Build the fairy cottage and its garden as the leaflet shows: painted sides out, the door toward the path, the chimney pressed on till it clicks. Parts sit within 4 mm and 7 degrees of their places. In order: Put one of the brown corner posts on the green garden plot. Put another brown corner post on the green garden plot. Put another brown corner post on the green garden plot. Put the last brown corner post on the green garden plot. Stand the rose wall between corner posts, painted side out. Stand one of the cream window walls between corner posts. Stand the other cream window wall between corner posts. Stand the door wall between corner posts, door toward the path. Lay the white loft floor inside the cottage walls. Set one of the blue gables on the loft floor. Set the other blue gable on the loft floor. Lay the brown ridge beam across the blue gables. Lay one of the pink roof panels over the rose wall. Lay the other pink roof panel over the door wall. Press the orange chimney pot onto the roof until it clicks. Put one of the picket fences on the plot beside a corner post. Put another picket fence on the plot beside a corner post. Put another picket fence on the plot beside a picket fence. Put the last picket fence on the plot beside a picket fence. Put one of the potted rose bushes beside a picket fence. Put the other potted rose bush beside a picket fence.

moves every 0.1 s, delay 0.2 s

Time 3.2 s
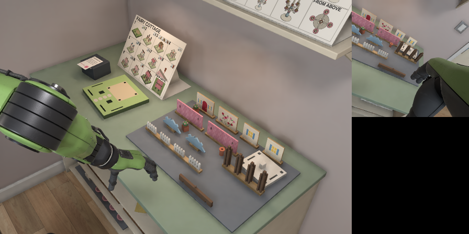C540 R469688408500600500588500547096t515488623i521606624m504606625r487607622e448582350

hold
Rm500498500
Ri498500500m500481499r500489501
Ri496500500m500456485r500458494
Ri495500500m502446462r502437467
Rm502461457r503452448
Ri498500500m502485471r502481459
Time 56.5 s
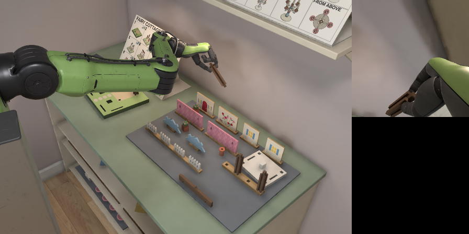C540 R533670532557580484582446520004t516533624i515560625m507544563r490542556e488635460

R458486528504495515500
R459485529505494515500
R459486529505492514500
R459489529504491514500
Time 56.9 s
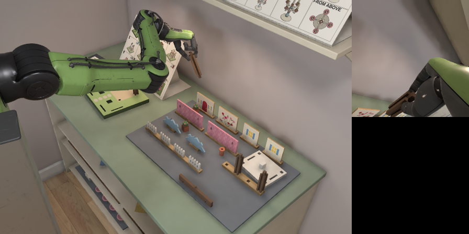C540 R513664542538592488591464520004t516533624i515560625m507544563r490542556e480639469

R462503527503491512500
R468518524501492510500
R481535515499495507500
R493544505498498503500
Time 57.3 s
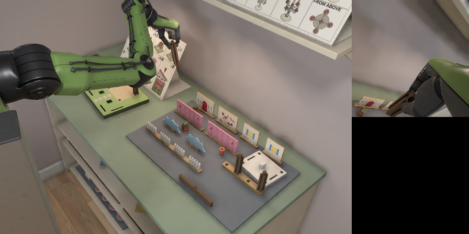C540 R496661554520598497594481530004t516533624i515560625m507544563r490542556e470641478

R499545499498499501500
R501537497498500501500
R500526497498500501500
R499518497
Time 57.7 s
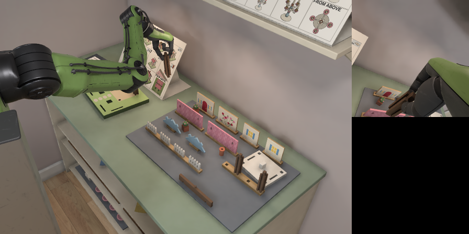C540 R490678557515599495593488535004t516533624i515560625m507544563r490542556e464648478

R499509499
R500503499
hold
hold
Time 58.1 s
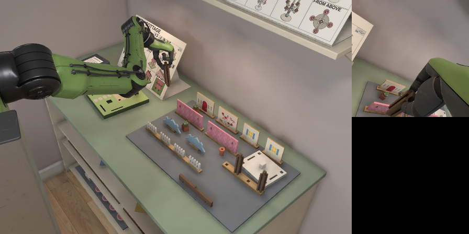C540 R490686556514599493593490535004t516533624i515560625m507544563r490542556e463650477

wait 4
R500499499
hold
hold
hold
B503500501
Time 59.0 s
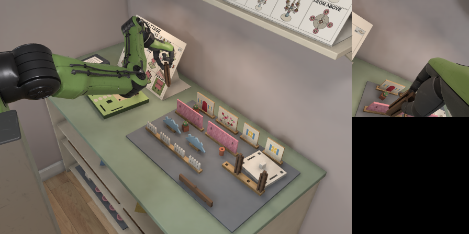C540 R491686556514599493593489535004t516533624i515560625m507544563r490542556e464650477

B512500504
B525500508
R498501503499500500500 B538500513
B549501517
